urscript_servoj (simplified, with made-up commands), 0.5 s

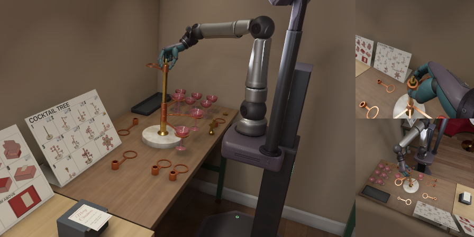R joints 39 4 18 96 49 63 -37, 506 4 393, -4 53 -85, 98 17 6, 24, tips 15 26 124, 23 64 125, 6 65 124, -10 43 56, -22 42 51. Torso joints 612. Base. Camera -151 1326 775, 37 -84 -41, -90 -42 6
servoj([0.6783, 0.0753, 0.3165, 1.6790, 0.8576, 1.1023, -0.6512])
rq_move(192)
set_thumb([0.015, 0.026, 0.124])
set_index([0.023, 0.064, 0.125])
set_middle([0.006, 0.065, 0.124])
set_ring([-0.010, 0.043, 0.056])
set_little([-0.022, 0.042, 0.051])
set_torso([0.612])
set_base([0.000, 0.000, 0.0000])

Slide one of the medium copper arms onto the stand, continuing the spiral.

servoj([0.6762, 0.0956, 0.3167, 1.7402, 0.8858, 1.0488, -0.7175])
rq_move(232)
set_thumb([0.018, 0.055, 0.114])
set_index([0.021, 0.048, 0.119])
set_middle([0.006, 0.048, 0.116])
set_little([-0.022, 0.042, 0.050])
set_base([0.000, 0.000, -0.0004])
